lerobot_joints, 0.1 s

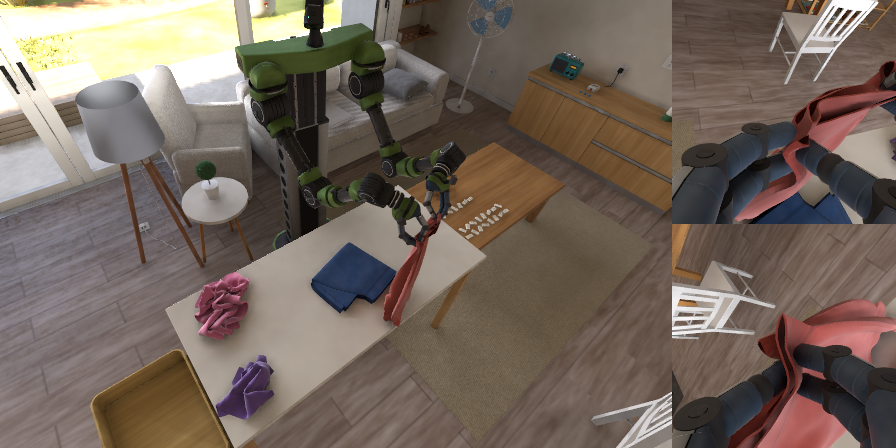R joints -11 46 90 31 -66 139, 801 -45 1249, 59 23 -78, -46 -70 -55, 0, tips 0 -2 144, 12 15 145, -12 14 146. L joints 5 38 99 65 -90 89, 744 90 1242, 70 -36 -61, -24 -93 27, 0, tips 0 16 143, 12 0 145, -12 1 145. Torso joints 656. Base. Camera 1282 -689 2140, -56 36 -75, 50 87 5
{"right_j1.pos": -10.6, "right_j2.pos": 46.2, "right_j3.pos": 89.8, "right_j4.pos": 31.0, "right_j5.pos": -66.0, "right_j6.pos": 138.7, "right_grip.pos": 0, "right_thumb_x.pos": 0.0, "right_thumb_y.pos": -1.6, "right_thumb_z.pos": 143.7, "right_index_x.pos": 11.5, "right_index_y.pos": 14.8, "right_index_z.pos": 145.2, "right_middle_x.pos": -11.5, "right_middle_y.pos": 13.7, "right_middle_z.pos": 145.5, "left_j1.pos": 4.6, "left_j2.pos": 38.2, "left_j3.pos": 99.4, "left_j4.pos": 65.4, "left_j5.pos": -89.7, "left_j6.pos": 89.5, "left_grip.pos": 0, "left_thumb_x.pos": 0.0, "left_thumb_y.pos": 15.7, "left_thumb_z.pos": 143.3, "left_index_x.pos": 11.5, "left_index_y.pos": -0.4, "left_index_z.pos": 145.3, "left_middle_x.pos": -11.5, "left_middle_y.pos": 1.5, "left_middle_z.pos": 145.5, "t1.pos": 656.3, "forward.pos": 0.0, "left.pos": 0.0, "turn_left.pos": 0.0}

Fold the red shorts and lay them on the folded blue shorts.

{"right_j1.pos": -10.2, "right_j2.pos": 45.2, "right_j3.pos": 92.5, "right_j4.pos": 31.0, "right_j5.pos": -67.6, "right_j6.pos": 139.3, "right_grip.pos": 0, "right_thumb_x.pos": 0.0, "right_thumb_y.pos": 25.3, "right_thumb_z.pos": 123.6, "right_index_x.pos": 11.5, "right_index_y.pos": -8.6, "right_index_z.pos": 134.4, "right_middle_x.pos": -11.5, "right_middle_y.pos": -10.1, "right_middle_z.pos": 134.2, "left_j1.pos": 4.4, "left_j2.pos": 35.9, "left_j3.pos": 101.4, "left_j4.pos": 65.2, "left_j5.pos": -89.4, "left_j6.pos": 89.4, "left_grip.pos": 0, "left_thumb_x.pos": 0.0, "left_thumb_y.pos": -13.1, "left_thumb_z.pos": 127.1, "left_index_x.pos": 11.5, "left_index_y.pos": 21.5, "left_index_z.pos": 131.6, "left_middle_x.pos": -11.5, "left_middle_y.pos": 24.7, "left_middle_z.pos": 130.3, "t1.pos": 656.4, "forward.pos": -0.1, "left.pos": 0.1, "turn_left.pos": 0.0}
